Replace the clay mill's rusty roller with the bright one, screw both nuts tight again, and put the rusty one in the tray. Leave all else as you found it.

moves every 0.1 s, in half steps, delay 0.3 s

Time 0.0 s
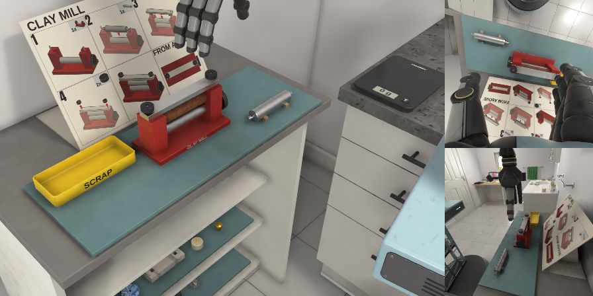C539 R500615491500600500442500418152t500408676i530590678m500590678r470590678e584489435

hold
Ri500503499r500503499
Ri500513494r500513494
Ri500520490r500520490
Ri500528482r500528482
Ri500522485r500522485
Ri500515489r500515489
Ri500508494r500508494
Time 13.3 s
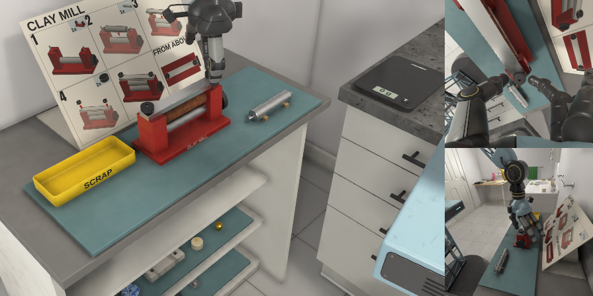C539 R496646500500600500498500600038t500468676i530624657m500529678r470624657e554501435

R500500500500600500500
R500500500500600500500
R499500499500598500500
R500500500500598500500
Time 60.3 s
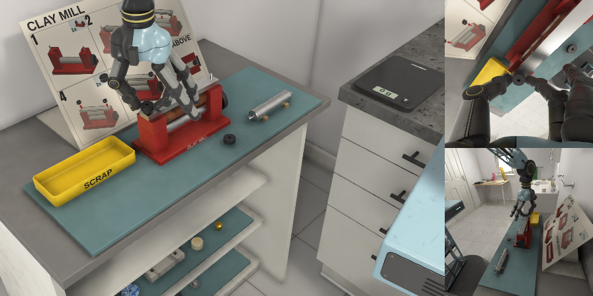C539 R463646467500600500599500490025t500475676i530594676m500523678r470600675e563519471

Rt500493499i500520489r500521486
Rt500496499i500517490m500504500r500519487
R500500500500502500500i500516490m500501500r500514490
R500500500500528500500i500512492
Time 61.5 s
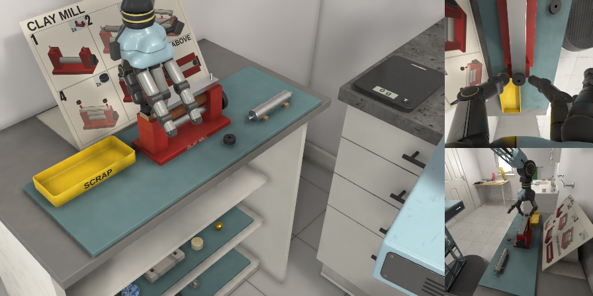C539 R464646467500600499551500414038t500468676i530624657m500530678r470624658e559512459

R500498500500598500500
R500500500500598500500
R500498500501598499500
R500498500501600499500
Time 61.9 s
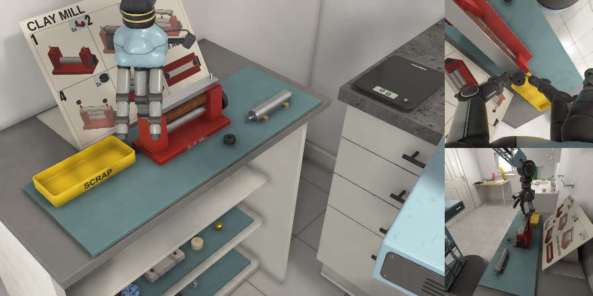C539 R464646467499600499482499402038t500468676i530624657m500530678r470624657e555508450

R500498500500600500500
R500500500500598500500
R501500501500598500500
R501500499500600500500
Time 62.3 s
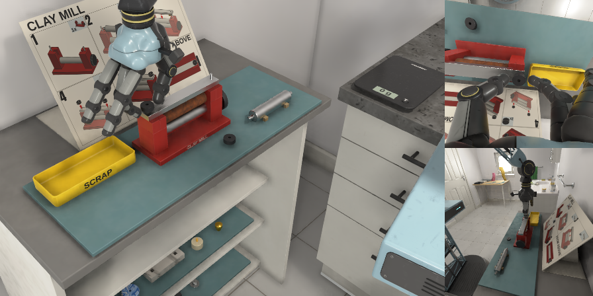C539 R464646466500600500422500438038t500468675i530624657m500530678r470624657e551506442

R501500499500600500500
R500500500500598500500
R499500501500598500500
R499500499500598500500
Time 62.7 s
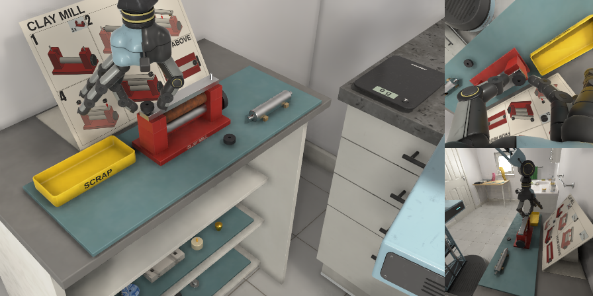C539 R464646466500600500400500504038t500468675i530624657m500530678r470624657e548504434

R500500500500598500500
R500498500500598500500
R500498500501600499500
R500498500501600499500
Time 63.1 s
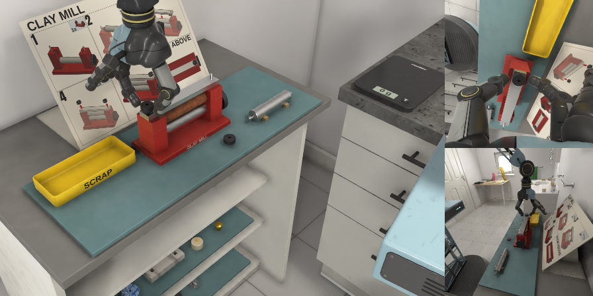C539 R463646466500600500427500568038t500468675i530624657m500530678r470624657e544504427

R499500499500598500500
R500500500500598500500
R501500499500598500500
R500500497501600499500
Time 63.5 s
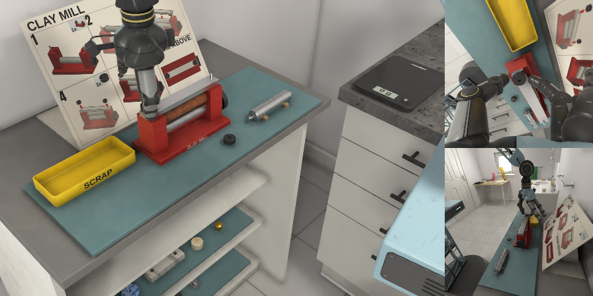C539 R463646466500600500489500599038t500468675i530624657m500530678r470625657e540504420

R501502499501600499500
R500502500500598500500
R501500501500598500500
R501500501500598500500
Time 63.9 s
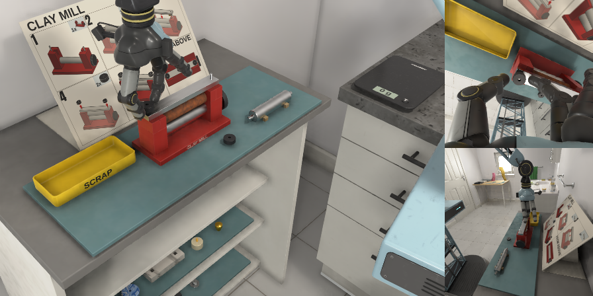C539 R463646466500600500557500582038t500468675i530624657m500530678r470625657e537505412

R500500500501600499500
R500500500501600499500
R499500499500598500500
R500500500500598500500e481512468
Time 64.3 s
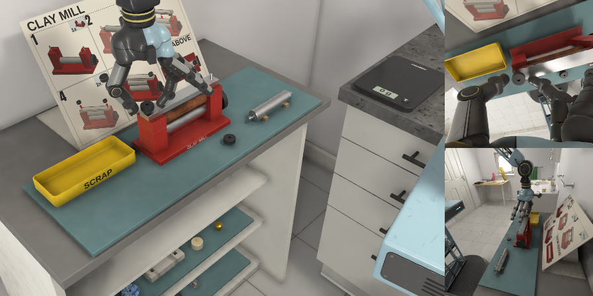C539 R464646467500600499597500525038t500468675i530624657m500530678r470625657e532507405

R501500501501598499500
R500500500501588499500t500502500m500497500
R499500499500558500500t500504500m500495500e483516470
R500500500500528500500
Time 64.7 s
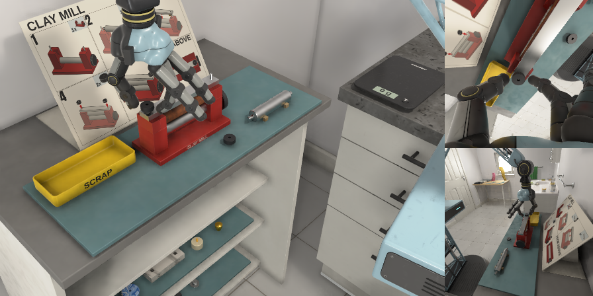C539 R464646467500600500590500456038t500468675i530624657m500530678r470625657e528510397

R500500503500510500500t500504500m500495500
Rt500504500m500495500
Rt500504500m500495500
Rt500504500m500495500
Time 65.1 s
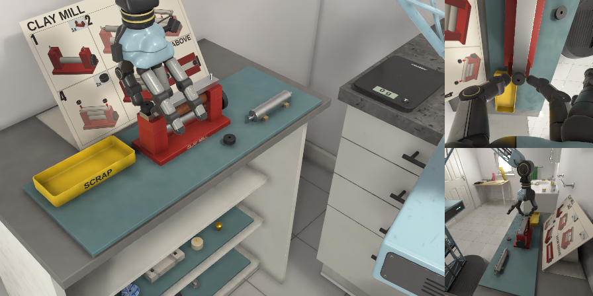C539 R463646467500600500574500432030t500472675i530624657m500525678r470625657e526512393

Rt500499501m500499500
R500500500500484500500t500503499i500498502m500492497r500498502
R500500500500448500500t500509497i500495504m500485494r500493506
R500500500500416500500t500513495i500493506m500479491
R501500501500402500500i500492506m500480492r500493506
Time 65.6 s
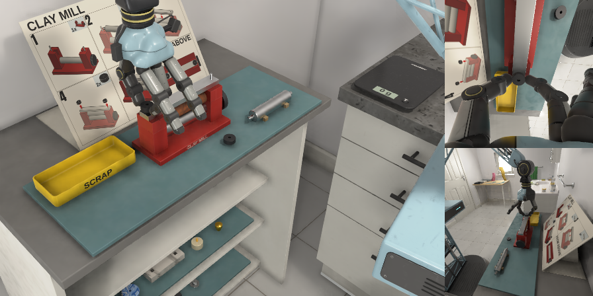C539 R464646467500600500574500433025t500474676i530624657m500522679r470624657e526512394

R500498500500400500500t500512496i500492506r500492506
R500498500500400500500i500492506r500492506
R500498500499400501500i500492505r500492506
R500498497499400501500i500492505r500492505
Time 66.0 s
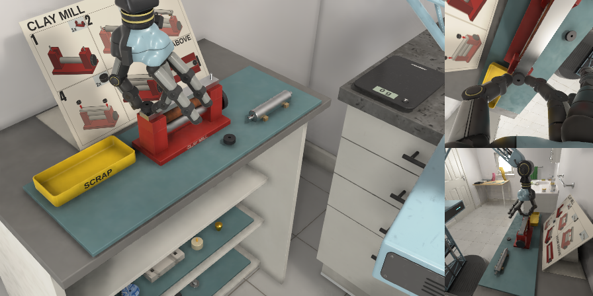C539 R464646466501600500599499485021t500476675i530617663m500521677r470618663e530509401

R500498500500402500500i500492505
R499498499500402500500i500492505r500498501
R499498499500400500500i500492504r500496502
R500498500499400501500i500492504r500495502
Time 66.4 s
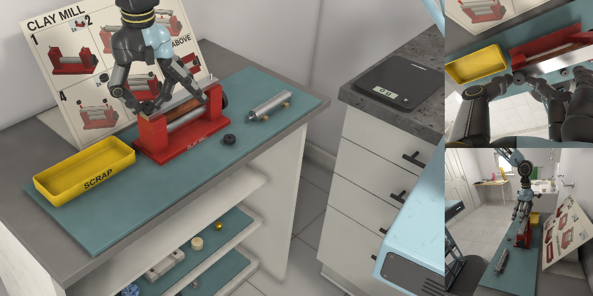C539 R464646466500600500584500554021t500476675i530607669m500521677r470607671e535506409

R499498499499400501500i500493503
R499498499499402501500r500495502
R499498499500402500500r500494503
R500498497500400500500
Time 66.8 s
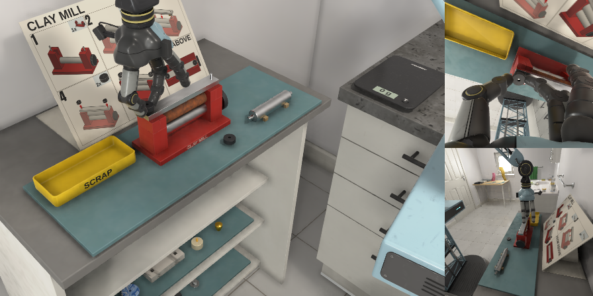C539 R464646467500600501529499596021t500476675i530598674m500521678r470602673e539505416

R500498497500400500500
R500500497499400499500
R500500497499400499500
R500500497499400499500
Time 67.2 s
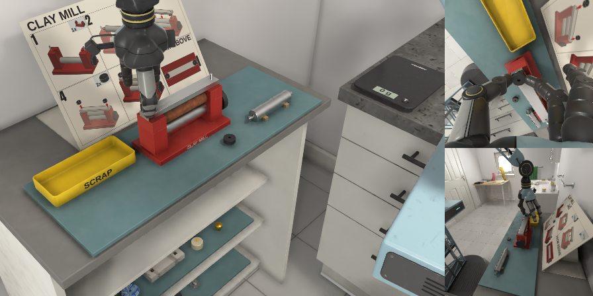C539 R463646467500600501459499591021t500476675i530595676m500521678r470596676e543504423

R500500497499402501500
R500500497499402501500
R500500497499400499500
R500500497499400499500
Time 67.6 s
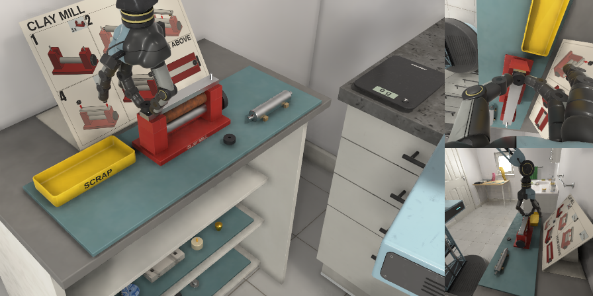C539 R463646467500600501409500542021t500476675i530595676m500521678r470595676e546504430

R501500499500400500500
R501500499500400500500
R501502499499400499500
R501502499499402499500
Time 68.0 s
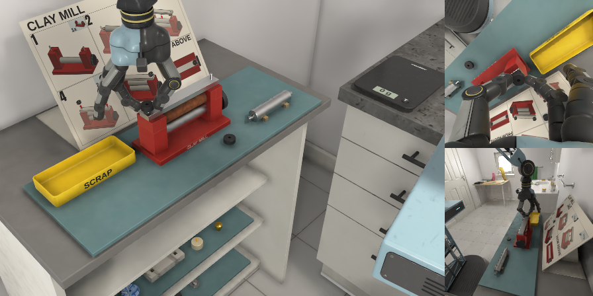C539 R463646467500600500404500473021t500476675i530595676m500520677r470595676e550505438

R501500499500402500500
R501500499500400500500
R501500499500400500500
R503500500500402500500
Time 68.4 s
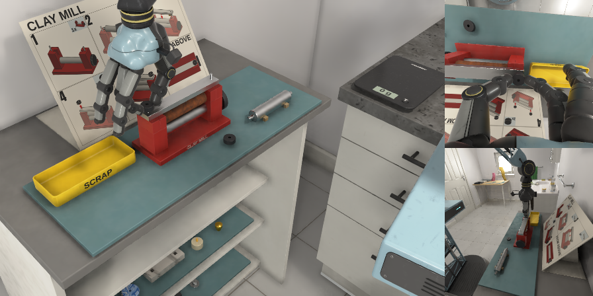C539 R463646466500600500445500417021t500476675i530595676m500520677r470595676e553507446

R503500500500402500500
R503502500499400499500
R501502501499400499500
R500500500500400500500
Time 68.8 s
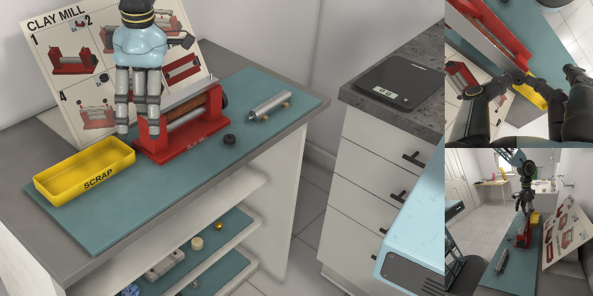C539 R464646466500600500512500401021t500476675i530595676m500520677r470595676e557509454

R500500500500402500500
R500500500500402500500
R500502500499404501500t500510496m500485495
R500502500499428501500t500504499m500494499
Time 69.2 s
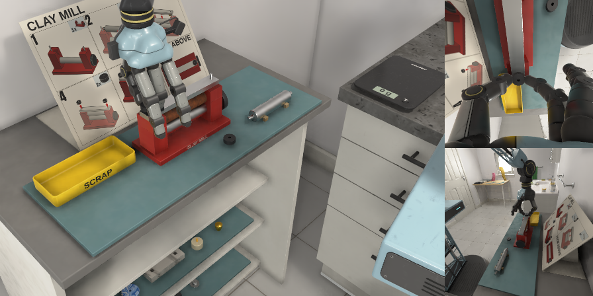C539 R464646466500600500575500433021t500476675i530595676m500520677r470595676e560513462

R500502500500460500500t500499500m500500501e512520530
R500500500500484500500m500501500
R500502500t500499500
Rt500499500m500500499
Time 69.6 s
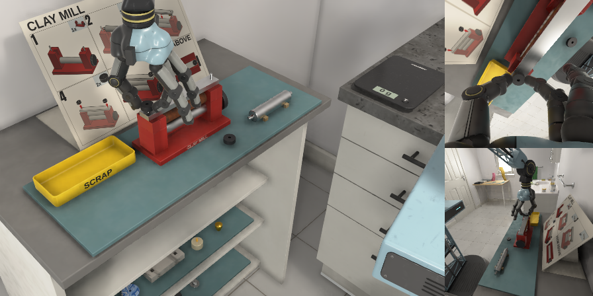C539 R464646466500600500599500485022t500475675i530595676m500521678r470595676e563518470

Rt500497500i500502499m500503499r500502499
Rt500493500i500510495m500507500r500510495
Rt500494500i500519489m500508500r500517491
Rt500497500i500518490m500505500r500519489
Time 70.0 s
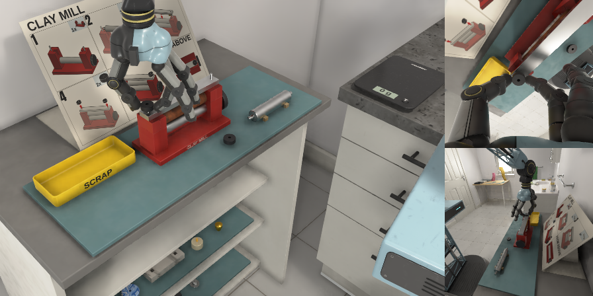C539 R463646466500600500599500489026t500474676i530595676m500523678r470595676e564519471

R500500500500522500500t500499500i500514491m500502500r500516489
R500498500500560500500i500510493r500510492
R500498500500590500500i500510493
R500498500500600500500r500505495
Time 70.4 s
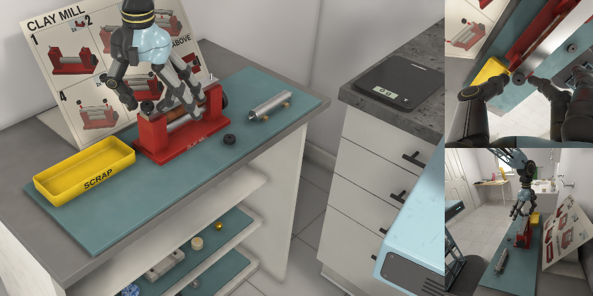C539 R463646466500600500599500488038t500468676i530613666m500530678r470613667e563518470

R501500501500602500500i500505496r500505496
R500498500500602500500
R501498499501600499500
R500498500501600499500r500505496
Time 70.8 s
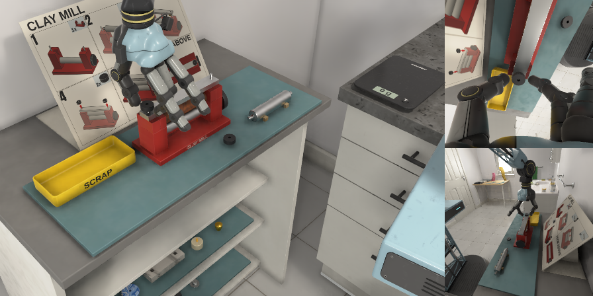C539 R463646466500600499574500433038t500468676i530623658m500530678r470616665e560513462

R501500501500600500500r500505496
R501500501500600500500r500505496
R500500500500600500500
R500498500500600500500
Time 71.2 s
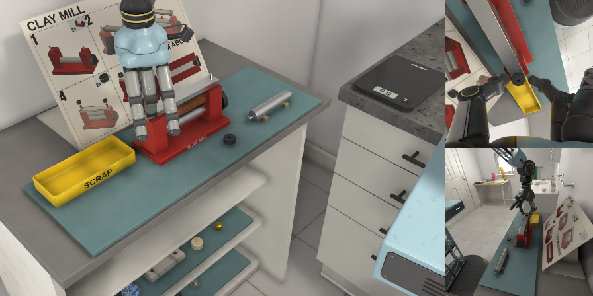C539 R464646466500600500510500401038t500468676i530624657m500530678r470621661e556509453

R500498500500600500500
R501500499500600500500
R499500499500600500500
R501500499500600500500
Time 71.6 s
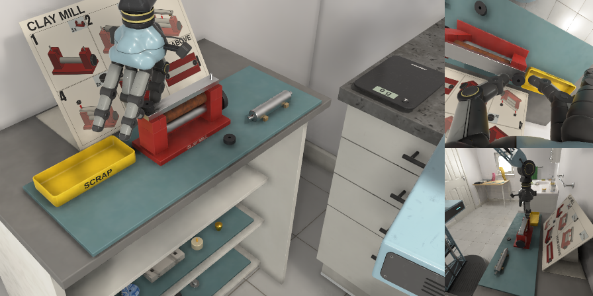C539 R464646466500600500442500418038t500468676i530624657m500530678r470624657e553506444

R503500500500600500500
R501500501500600500500
R500500500500600500500
R500500500500600500500
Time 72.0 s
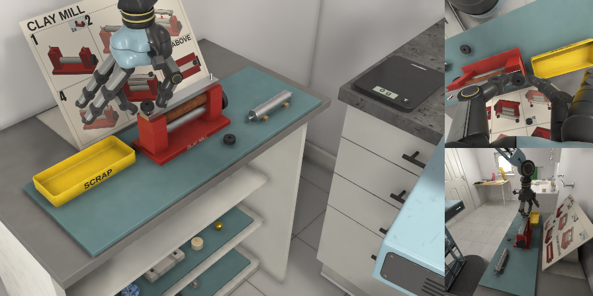C539 R464646466499600500403499477038t500468676i530624657m500530678r470625657e549504436

R500498500500600500500
R500498500501600499500
R500500500501600499500
R500500500500600500500
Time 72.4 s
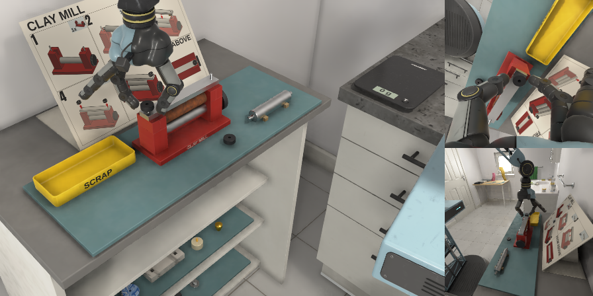C539 R464646466499600500412500547038t500468676i530624657m500530678r470625657e545504429

R500500500500600500500
R500500500500600500500
R500500500500600500500
R500500500500600500500
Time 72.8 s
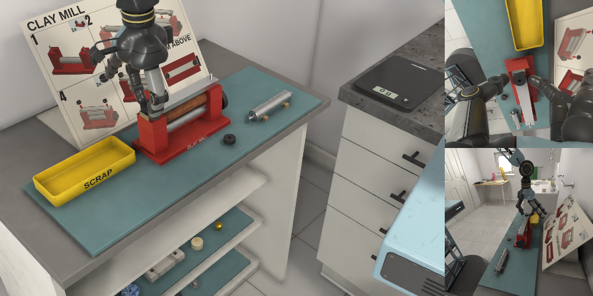C539 R464646466500600500465500594038t500468676i530624657m500530678r470625657e542504421

R501500501500600500500
R500500500501600499500
R500500500501602499500
R499500499500602500500
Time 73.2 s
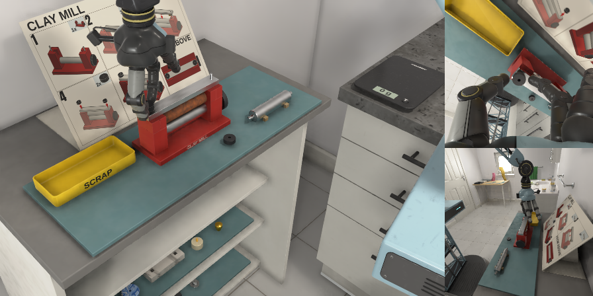C539 R464646466500600500535500594038t500468676i530624657m500530678r470625657e538505414

R500500500500588500500t500502500m500498500
R500500500500558500500t500505500m500496500
R500500500501528499500
Rt500504500m500496500
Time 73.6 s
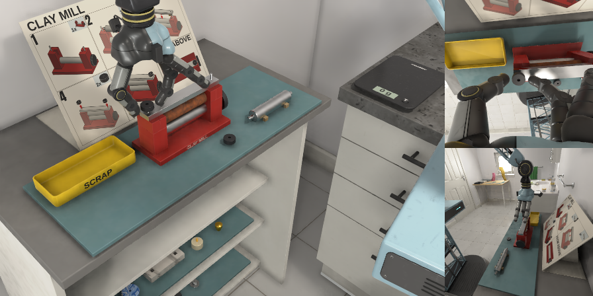C539 R463646466500600499588500547038t500468676i530624657m500530678r470625657e534507407

R500500500500502500500t500504500m500496500
Rt500504500m500496500
Rt500504500m500496500
Rt500499500m500496500
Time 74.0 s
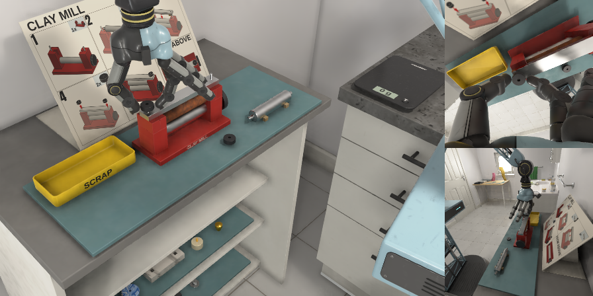C539 R463646466501600500596499529029t500473676i530624657m500526678r470625657e533507405

R500500500500484500500t500502499m500498499
R500500500500448500500t500507498i500496503m500490497r500496503
R500500500500416500500t500512496i500493506m500483494r500493506
R501498501500400500500t500513496i500493506m500481493r500493506
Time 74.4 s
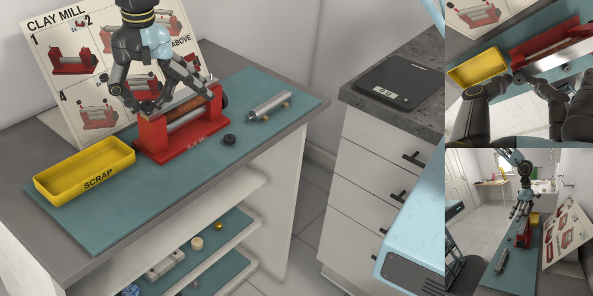C539 R463646466500600500596500529025t500475676i530624657m500523678r470625657e533507405

R500498500500398500500t500513496i500492506m500480493r500492506
R500498500500398500500i500492506r500492506
R500498500499400501500i500492506r500492506
R500498500499400501500i500492505r500492505
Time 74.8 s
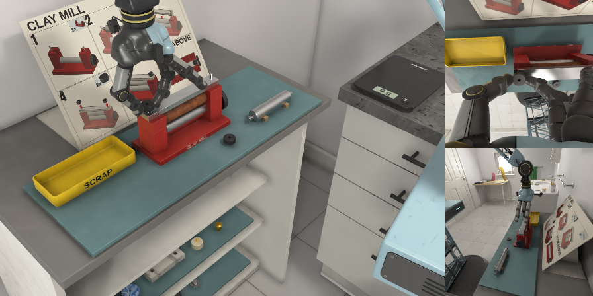C539 R464646466501600500563499577022t500477675i530618663m500521677r470618662e537505412

R499498501500400500500i500492505m500480492r500492505
R497498500500398500500i500493505r500492505
R499498499500398500500i500492504r500492505
R499498499499400501500i500495503
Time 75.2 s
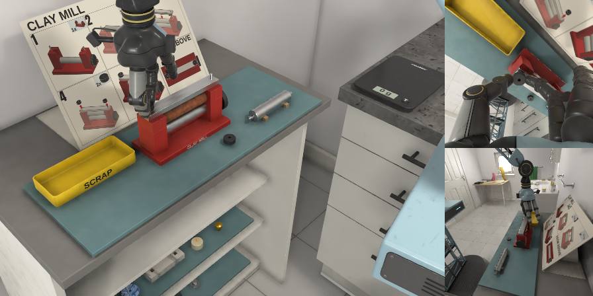C539 R464646466500600500496500600021t500477675i530608670m500522678r470608669e541504419

R499500499499400501500i500500499r500497502
R499500499499400499500i500498501r500499500
R500500497500400500500
R500500497500400500500e521504543
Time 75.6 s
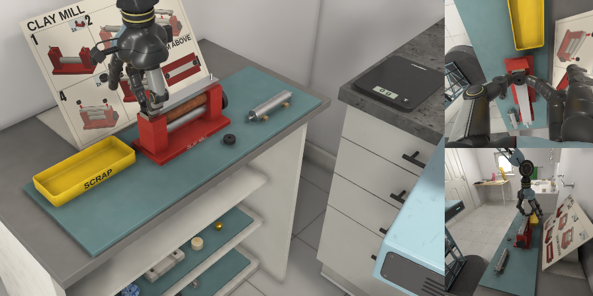C539 R464646466500600501431499573021t500477676i530600674m500522678r470600675e544504427

R500498497500398500500i500497501r500498501
R500500497499398499500
R500500497499398499500
R501500499499400499500i500498501r500498501
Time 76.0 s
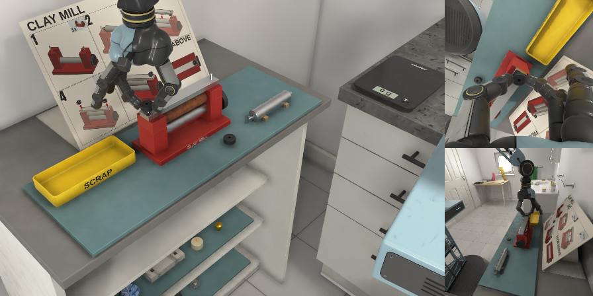C539 R464646467500600501400499509021t500477676i530599675m500522678r470599674e548504435

R501500499499400499500
R501500499500400500500
R501500499499400501500
R503500497500400500500
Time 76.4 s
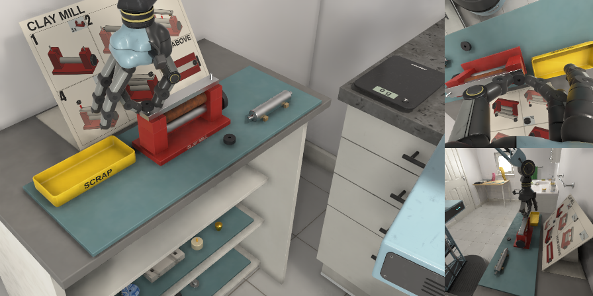C539 R464646467500600500419500441021t500477676i530596676m500521677r470597676e552506443

R501500499499398499500
R503500497499398499500
R501500499500400500500
R504500499500400500500
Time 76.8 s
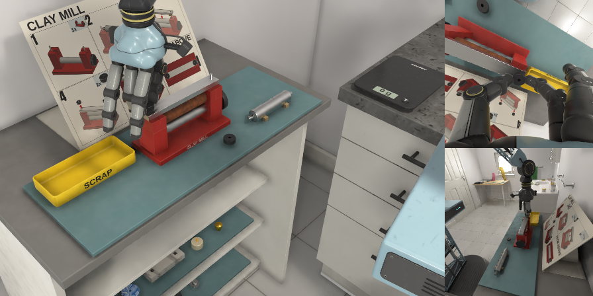C539 R463646467499600500478500402021t500477676i530595676m500521677r470597676e556508451

R504498499500400500500
R503498500499400499500
R503498500500398500500
R500500500500398500500
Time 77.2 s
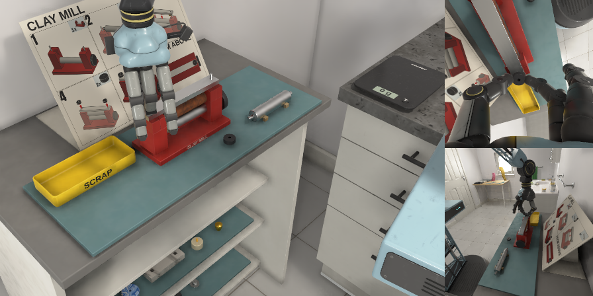C539 R463645467500600500548500413021t500476676i530595676m500521677r470597676e559512459

R500500500500406500500
R501496501500436500500
R500494500500466500500
R500486500
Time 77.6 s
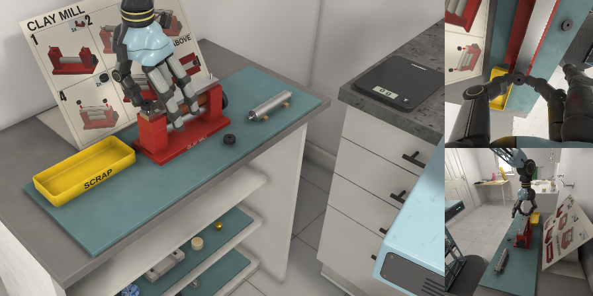C539 R463645466500600500594500467021t500477676i530595676m500521677r470597676e563517468

R499484499
R499482499
R501484499
R501488499499500499500e508504512
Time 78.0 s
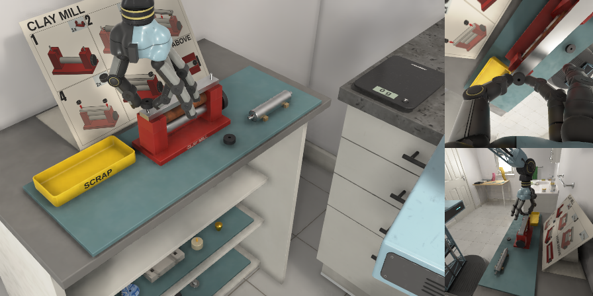C539 R463643467500600500599500489021t500477676i530595676m500521677r470597676e564517469

R500492500e508512517
Re504510513
hold
hold
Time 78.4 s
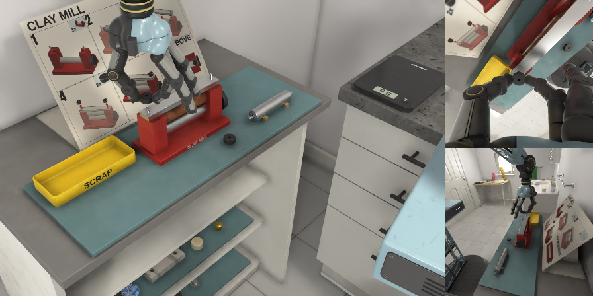C539 R464640466501600500599499489021t500477676i530595676m500521677r470597676e566517471

hold
R513500496500518500500
R526500489500542500500
R542498483501568501500
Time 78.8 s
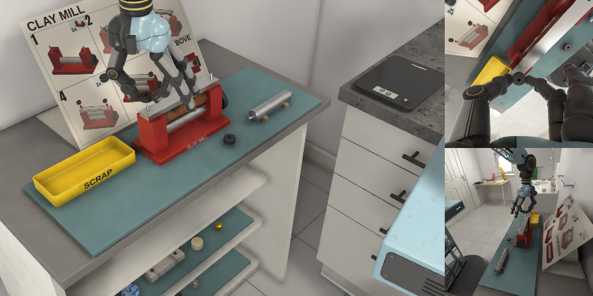C539 R463640466501600500599499489021t500477676i530595676m500521677r470597676e566518471

R552498479500586500500
R557502476500596500500
R557508476500600500500
R553518478500600500500
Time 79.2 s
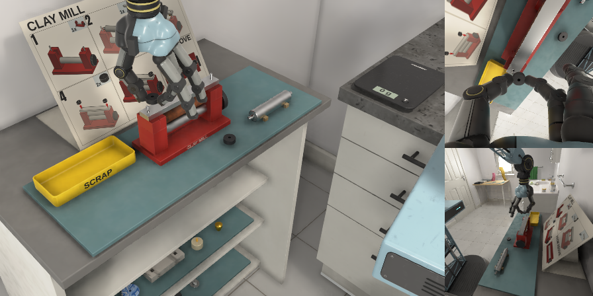C539 R469640464500600500590500456021t500477676i530595676m500521677r470597676e569510463

R549528479499598499500
R540540484499594499500
R532548487499592499500
R522552488500592500500
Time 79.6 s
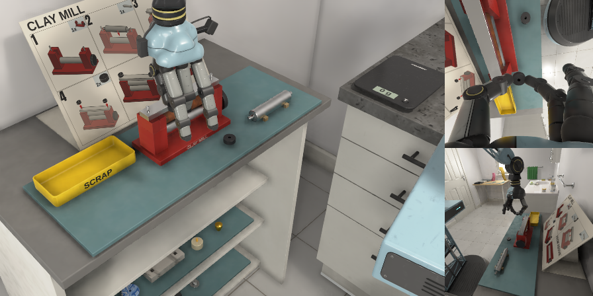C539 R481643459499600500539500408021t500477676i530595676m500521677r470597676e571501451

R513556490500594500500
R509556495500590500500
R504548499500576500500
R503540500500556500500
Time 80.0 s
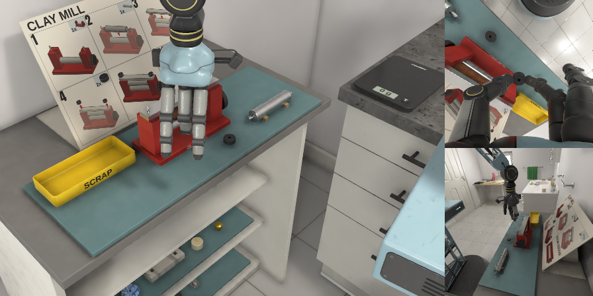C539 R487653457499600500474500404021t500477676i530595676m500521677r470596676e564500445

R503544500500532500500
R501554499
R501552499
R500542500
